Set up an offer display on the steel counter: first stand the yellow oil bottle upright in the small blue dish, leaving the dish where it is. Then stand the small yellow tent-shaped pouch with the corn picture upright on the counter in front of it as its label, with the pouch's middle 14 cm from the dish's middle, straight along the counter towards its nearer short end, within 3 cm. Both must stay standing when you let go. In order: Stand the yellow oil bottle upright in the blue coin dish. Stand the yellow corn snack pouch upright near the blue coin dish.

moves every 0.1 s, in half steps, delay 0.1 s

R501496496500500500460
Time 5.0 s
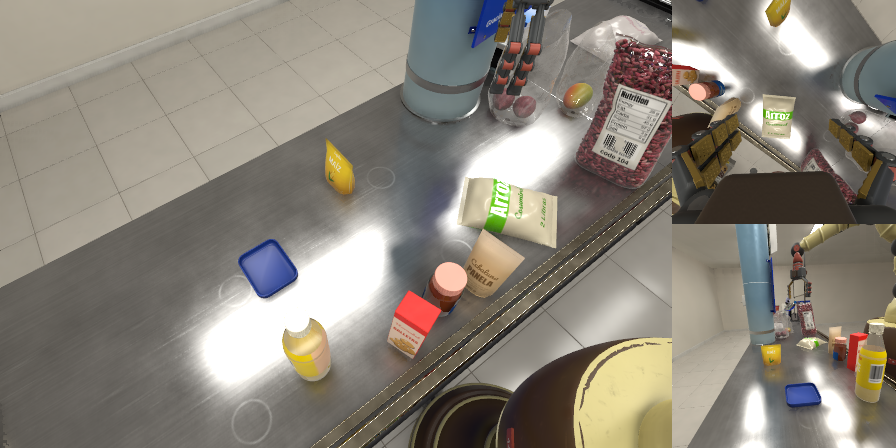C558 R568601391500600500519500598132e595501295

R495498490500500500460
R482500477500500500460
R466502457500502500500
R452504435500504500500
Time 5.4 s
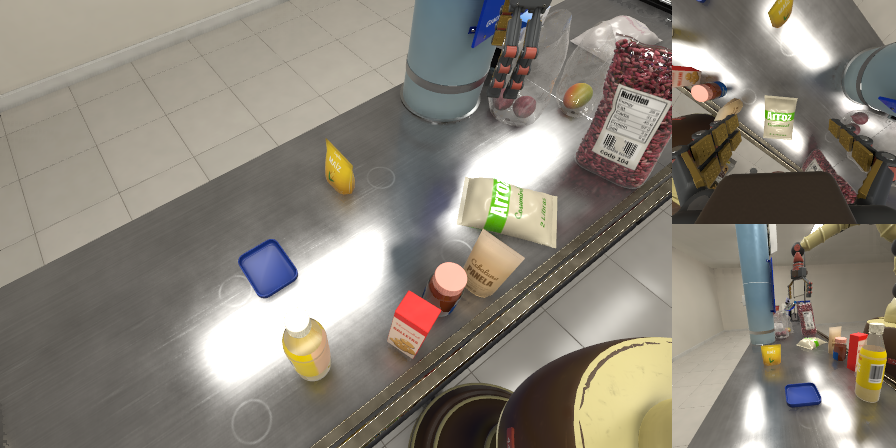C558 R565602389500600500519500598131e595500294

R443504420500508500460
R437504411500512500460
R434504413499514502460
R433504418499514502466
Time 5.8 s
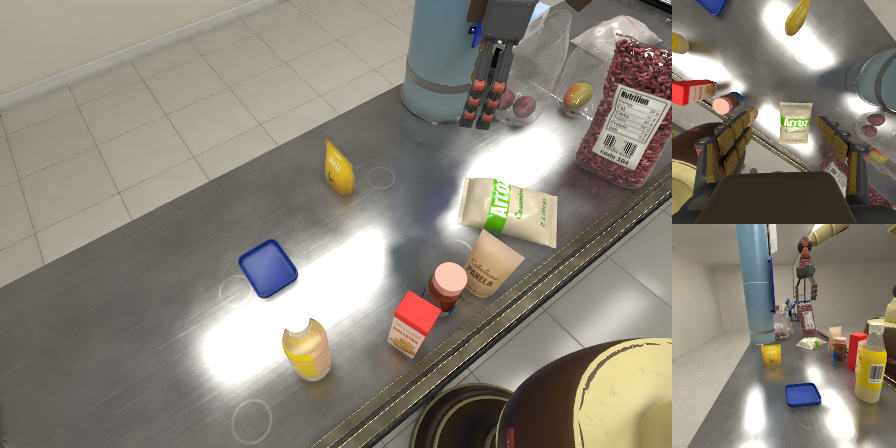C558 R552603372501600501526499597100e593497284

R432502420499514502500
R432500420497516501500
R433500418497516501500
R434504419499516502500
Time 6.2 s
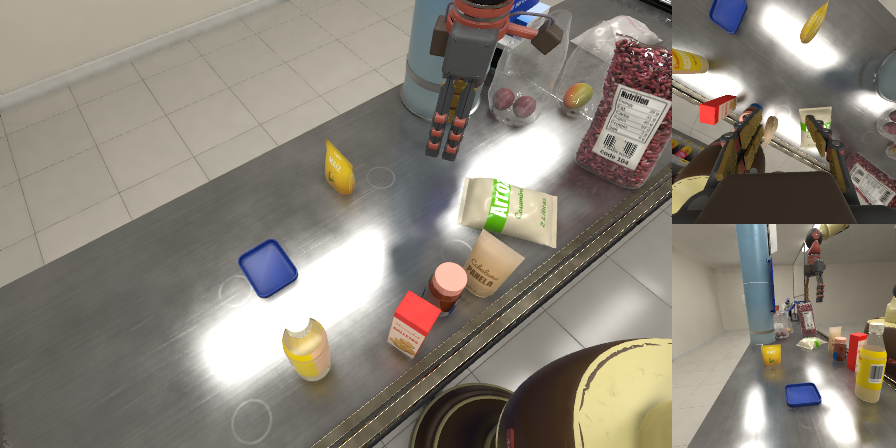C558 R538604356501600500536499593070e591495275

R433506418499514502500
R429508415497514501500
R427506416497516501500
R426508418499516502500
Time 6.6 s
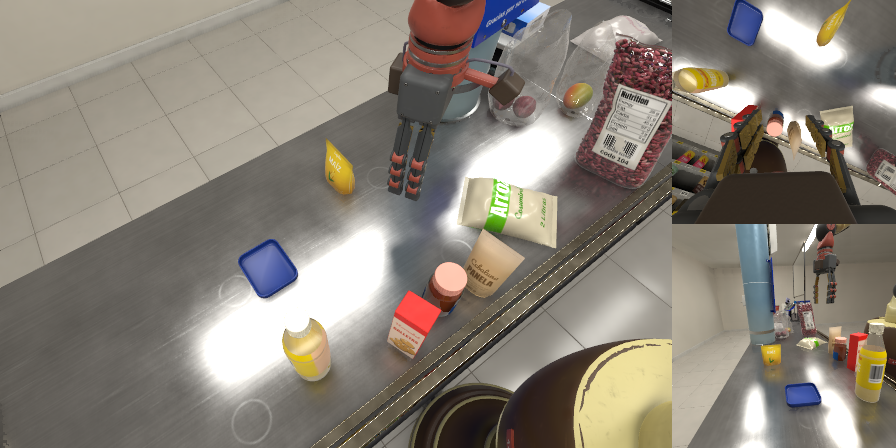C558 R524606339501600501546499589070e589494269

R428506419499514502500
R431506416499514502500
R431508416497516501500
R431508416497516501500
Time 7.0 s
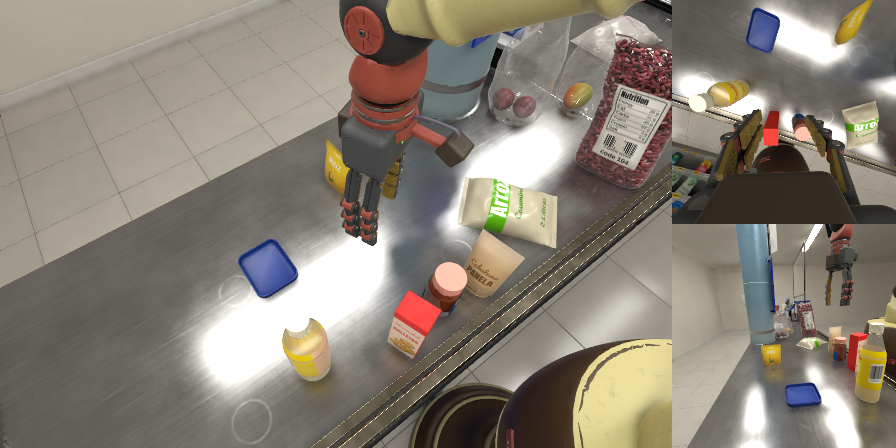C558 R509608322501600501555499583070e585494265

R429508415497514501500
R429506415499514502500
R433510418499512502500
R435514423499510504500
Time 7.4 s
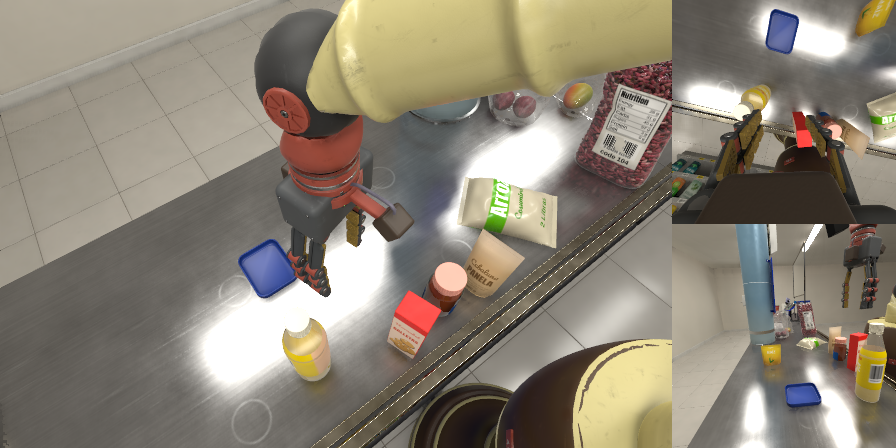C558 R494610305501600501564498577070e579495262

R447518438497506503500
R464518456
R485514476
R496504492
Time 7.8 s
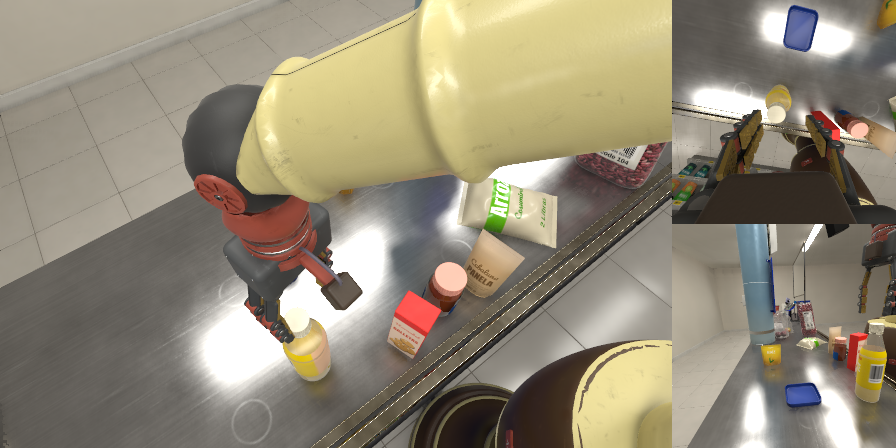C558 R484615293501600501567499574070e572497260

hold
hold
R502498501500500500500
hold
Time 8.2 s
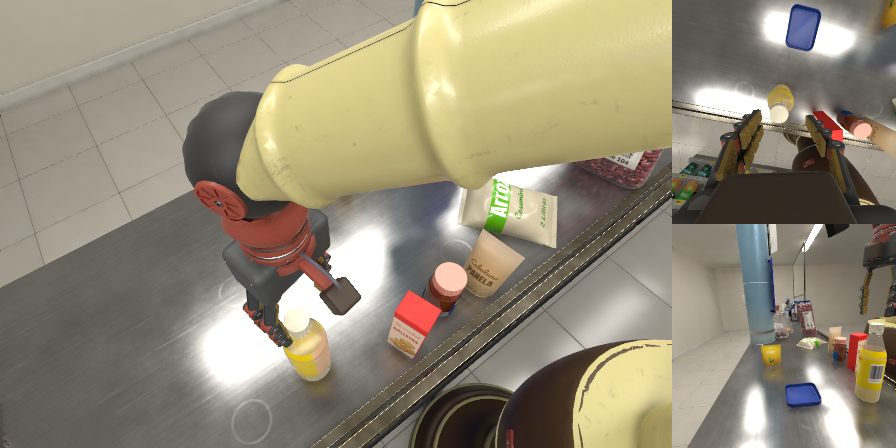C558 R484615293500600500567500574070e571498260

R500502500
R498514499
R494530498500500500486
R492550497
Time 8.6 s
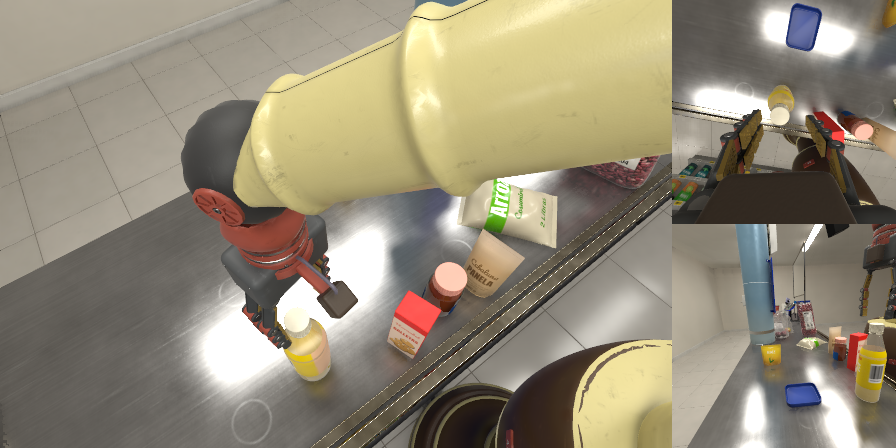C558 R483617292500600500567500574070e570498260

R494558498
R498550499
R501532498
R503512499
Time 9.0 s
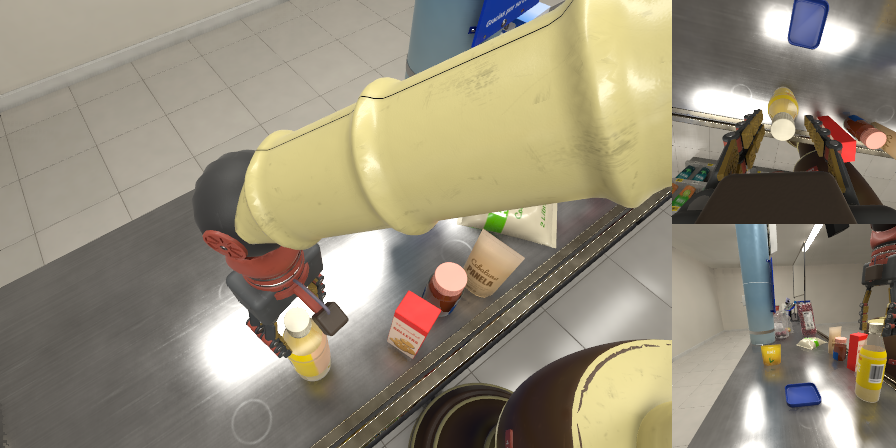C558 R481629292501600500567499574063e565502262

hold
hold
R502498501500500500460
R502498501500500500460
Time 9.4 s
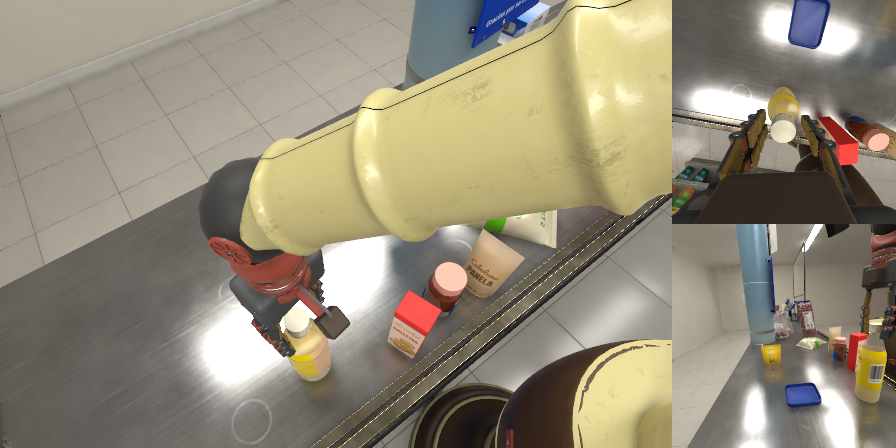C558 R482630292500600500567500574056e564502262

R502498501500500500460
hold
hold
R504496501499500502461
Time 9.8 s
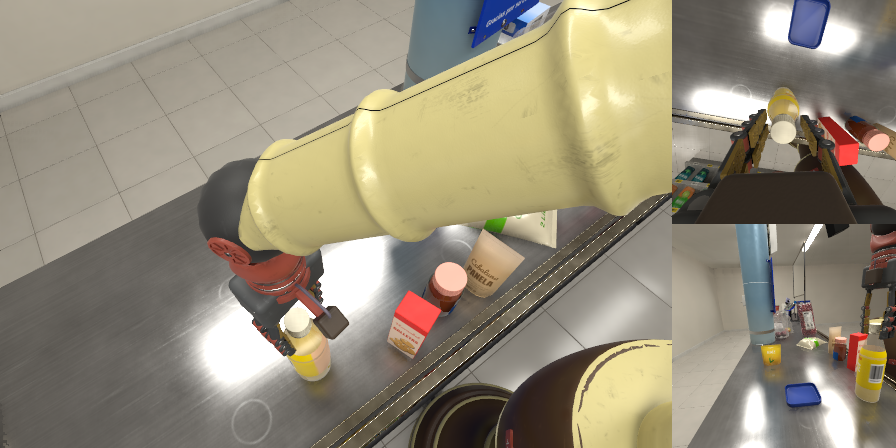C558 R481630292501600500567499574051e564502262

hold
hold
hold
hold
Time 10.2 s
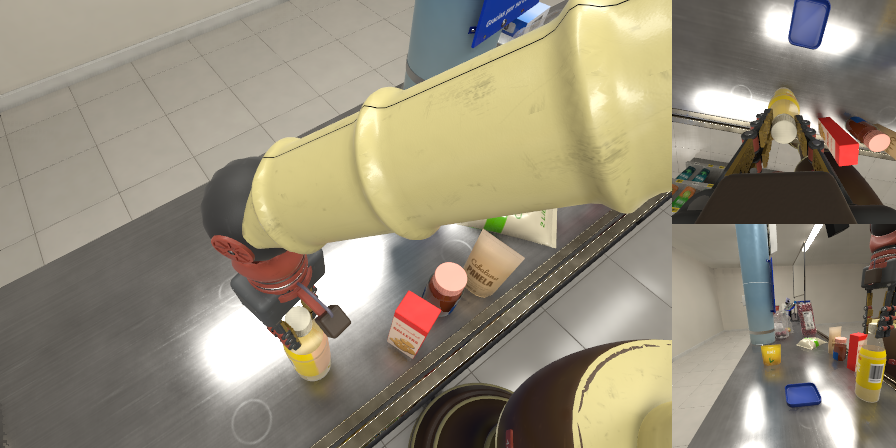C558 R481630292500600500567500574034e564502262

hold
hold
R503494499500500500500
R503480499
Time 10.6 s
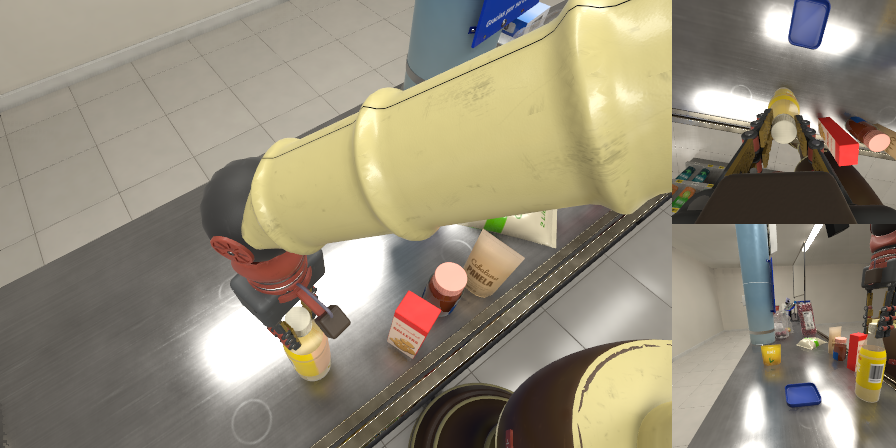C558 R481630292500600500567500574034e564502262

R503462499
R502446501
R504442501
R504460501
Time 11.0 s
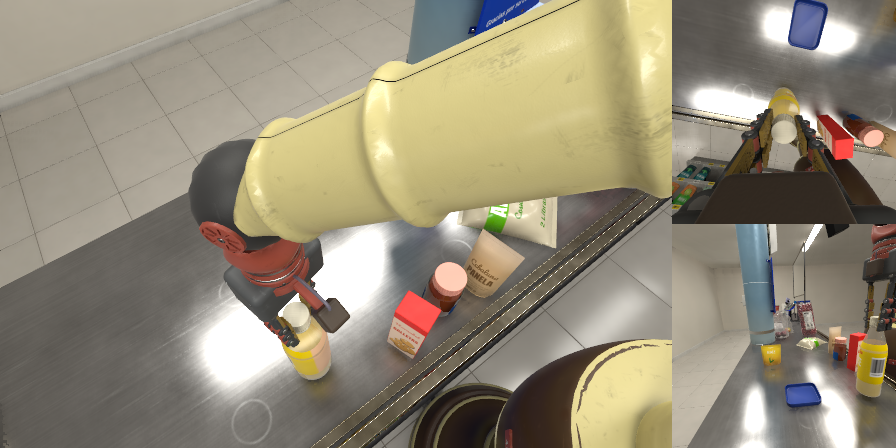C558 R482623292500600500567500574034e567501261

R502480501
R500494500
hold
hold
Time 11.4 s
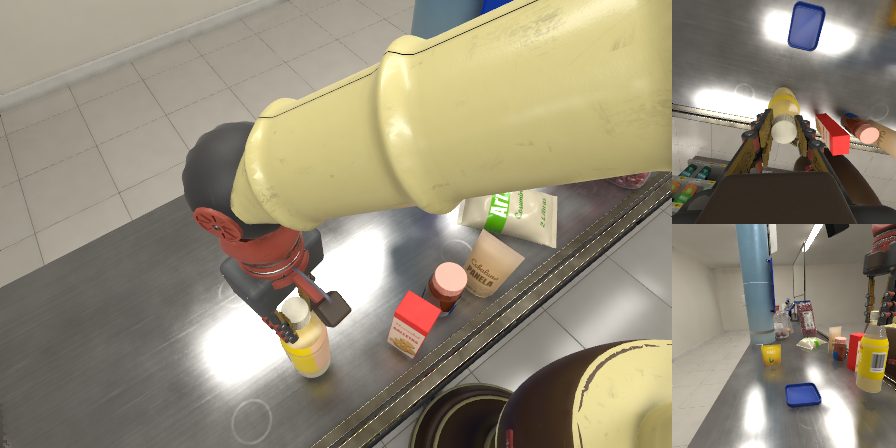C558 R482621292500600500567500574034e568500261

hold
R504490499
R506488500
hold
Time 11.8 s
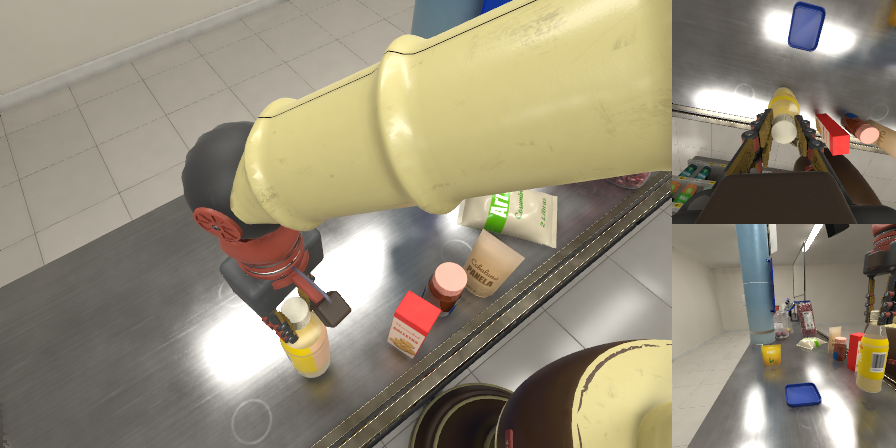C558 R482620292500600500567500574034e568499261

hold
hold
R496492513
R486490529500502500500
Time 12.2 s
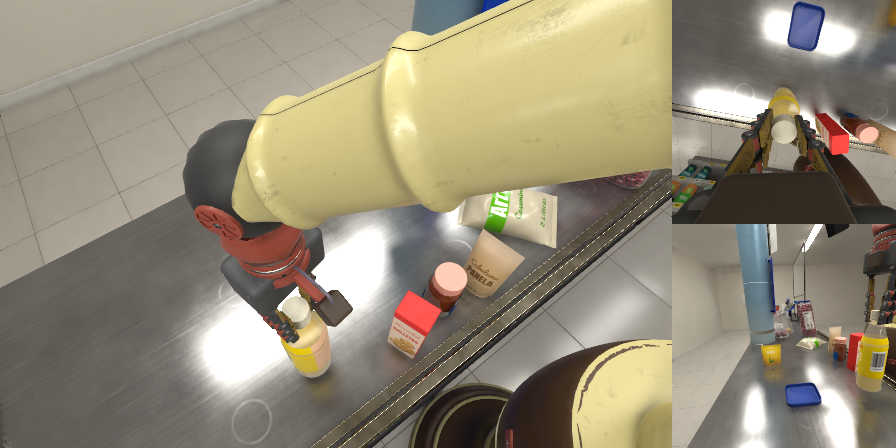C558 R482620292500600500567500574034e569499261

R473486554500506500500
R465484573500510500500
R457480591501512503500
R454478600501514503500
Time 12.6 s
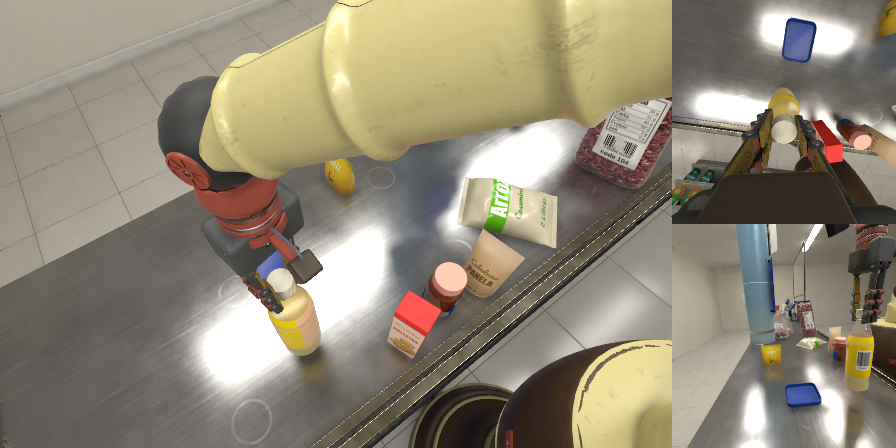C558 R475618304501600499570500571034e563502266

R450476604501516503500
R450478604501516503500
R453482602503516503500
R457488595503514503500
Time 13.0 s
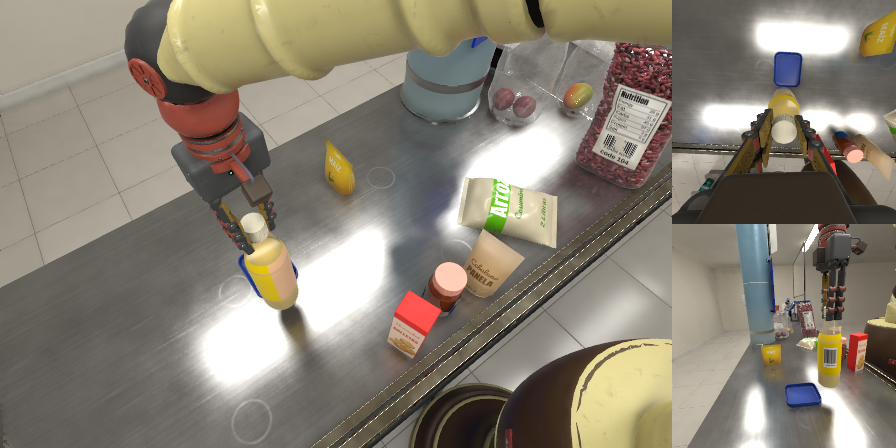C558 R464615326501600499578500563034e553509277

R465500579502512501500
R472510558502508501500
R483522530
R494522511501502503500
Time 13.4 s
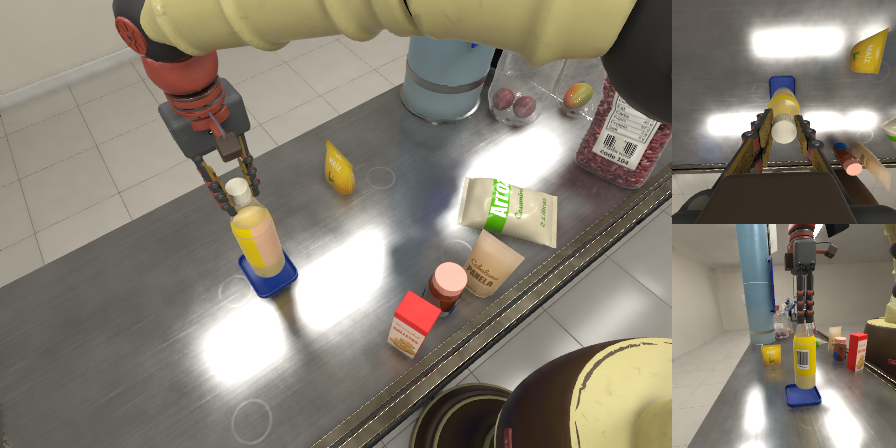C558 R457618342501600500582499557034e544519287

R501512498
hold
R501492496
hold
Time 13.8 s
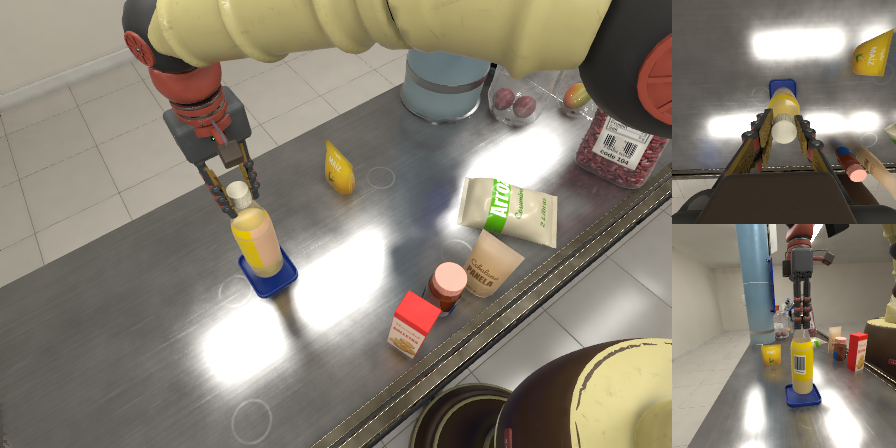C558 R456621342500600500583500556034e542521288

hold
hold
R502490494
hold
hold
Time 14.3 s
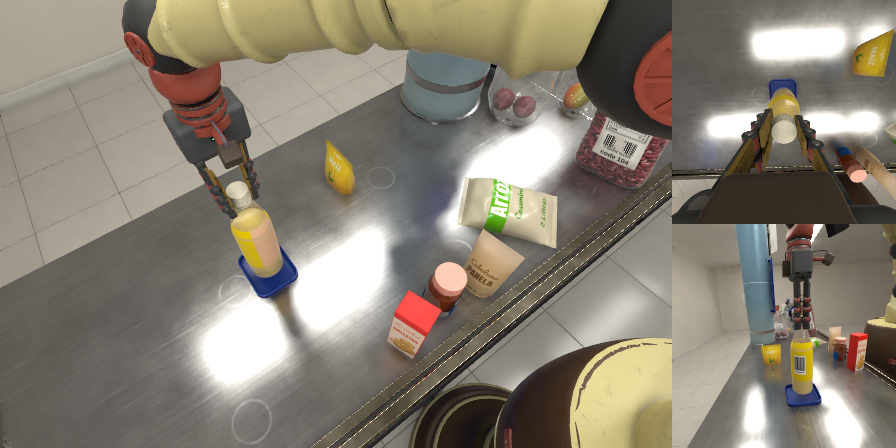C558 R456621342500600500583500556034e542521288

R501492496
hold
hold
R503504497
R501516496
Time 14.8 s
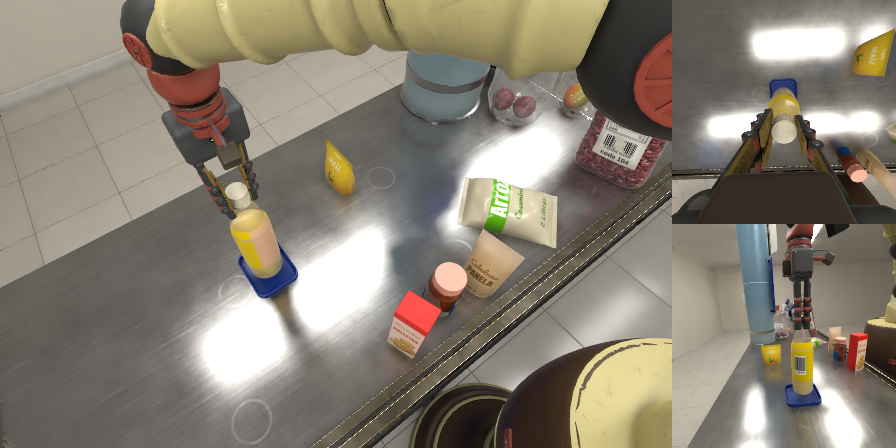C558 R456621342500600500583500556034e542521288

R501522496
R501518498
R503514497
R506514496500500500524
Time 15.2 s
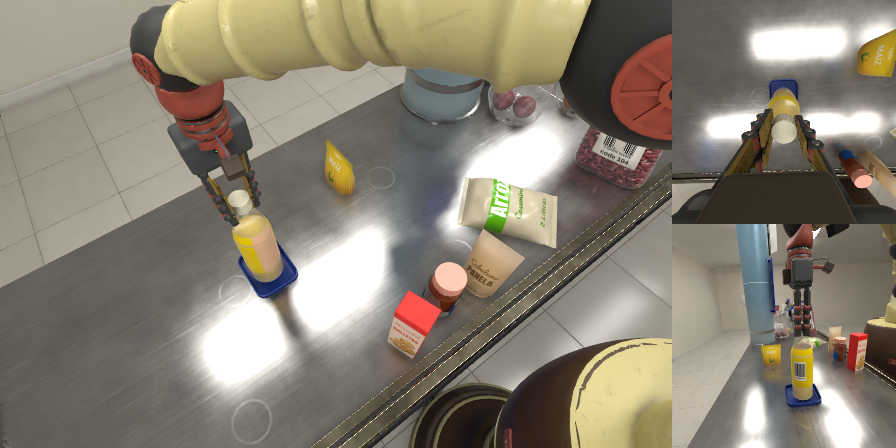C558 R456627342500600500583500556034e541523289

R506506496
hold
hold
hold
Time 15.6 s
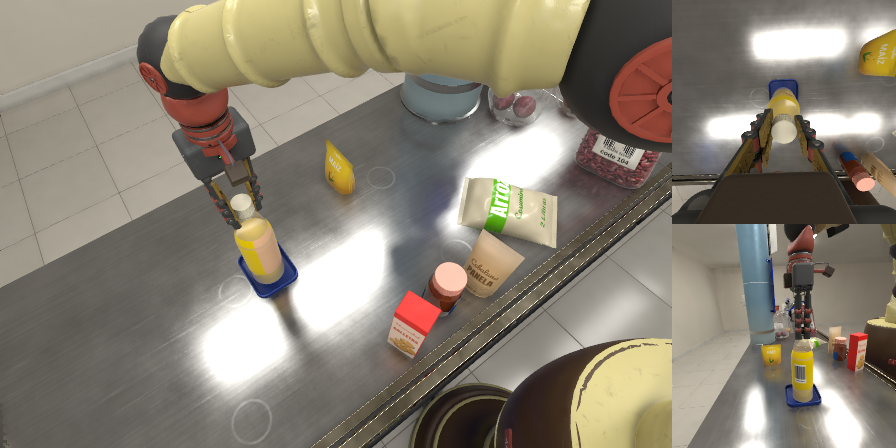C558 R456629342500600500583500556036e541523289

hold
hold
R501498496
hold
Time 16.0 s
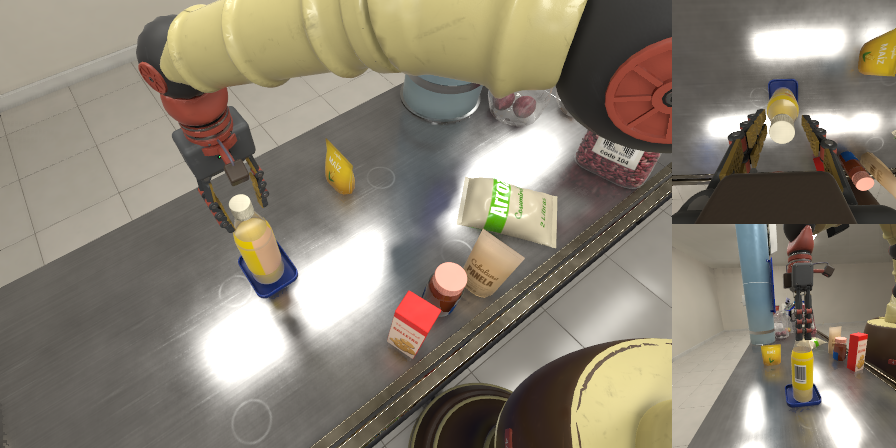C558 R456629342500600500583500556058e541524289

hold
hold
R503478497
R503456499
R507432504
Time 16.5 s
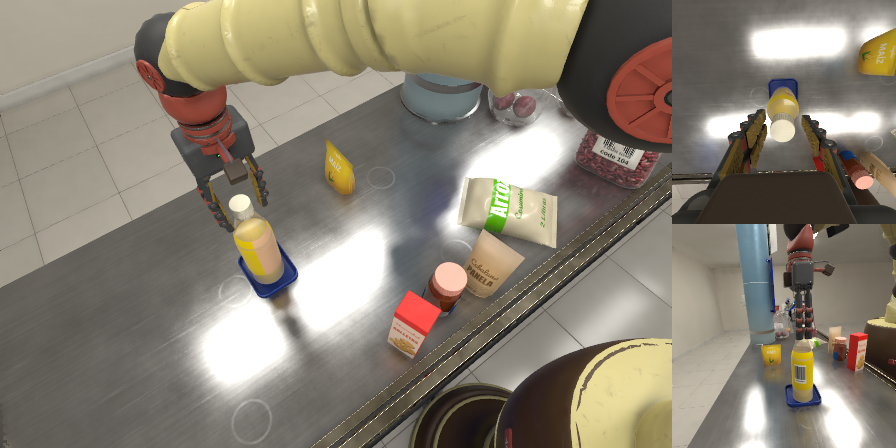C558 R456627342500600500583500556058e541524289

R515424511
R526432534
R540454556500500500492
R554486579
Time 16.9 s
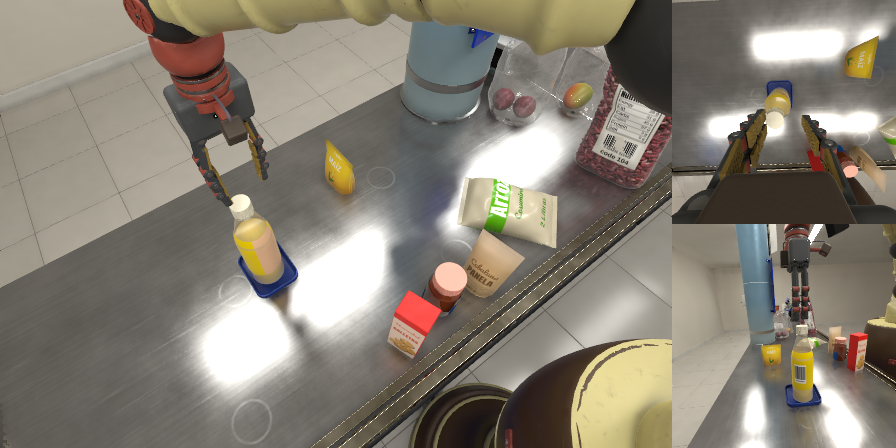C558 R460613347500600500583500556058e545519289

R560506590500502500500
R568526593
R569532589
R567538584
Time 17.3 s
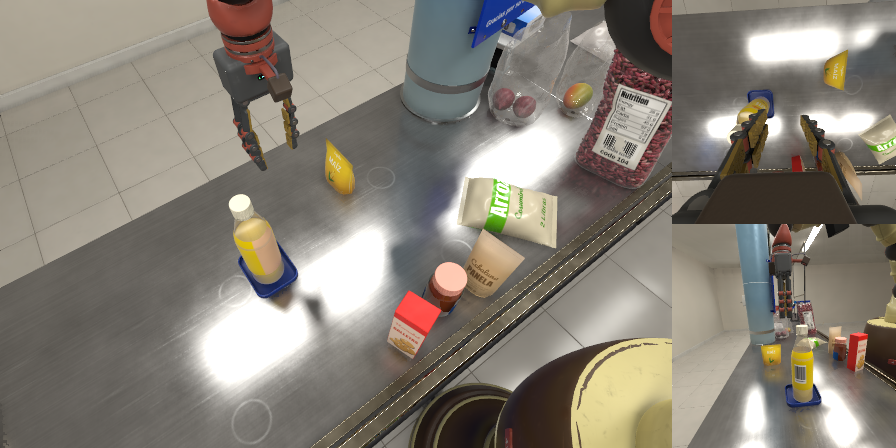C558 R472616366500600499583501556051e549521297

R563540582
R559550583
R558560585503502499500
R554566579
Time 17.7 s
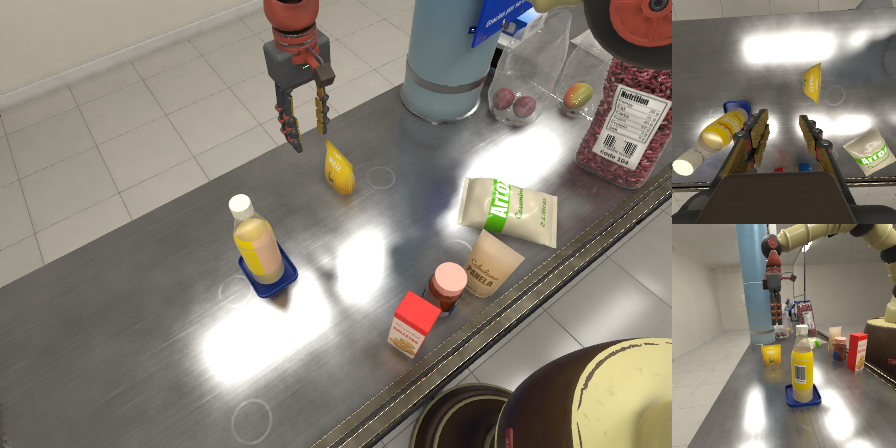C558 R484626384500600499583501556050e552526307

R550568570
R543572559
R537576546
R525566532
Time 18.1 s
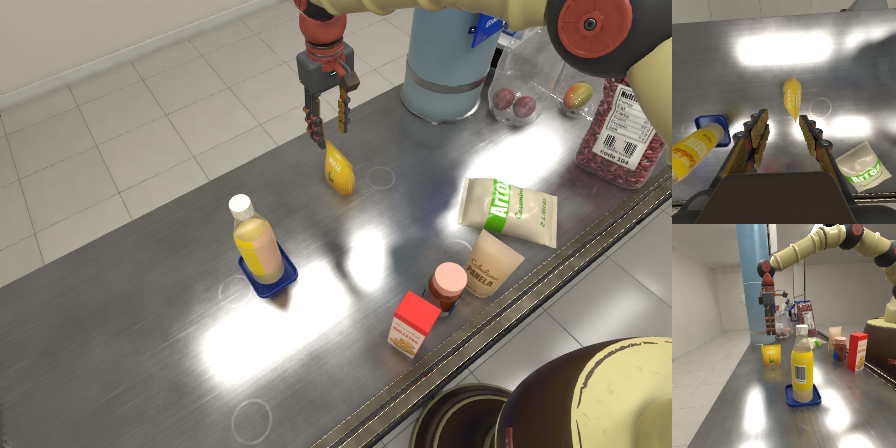C558 R494642398500600499584500555050e554536318

R513550517
R505524504
hold
R501494496
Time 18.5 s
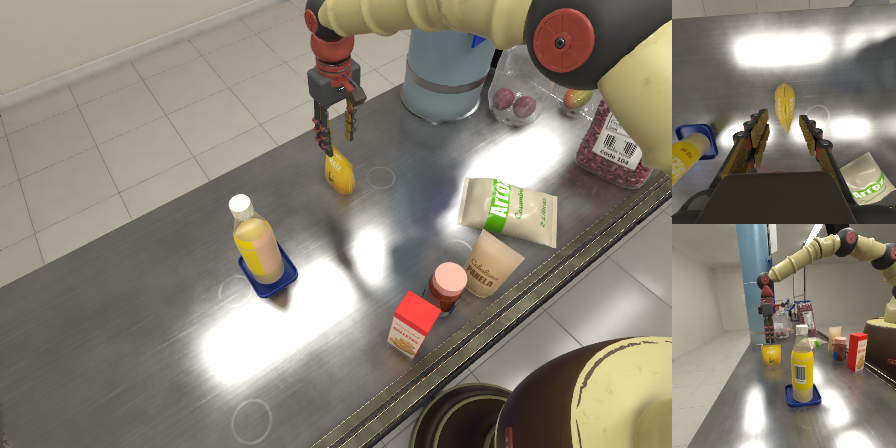C558 R496651402500600500584500555050e554542323

hold
R501500498
R502510501
R506524502500500500484
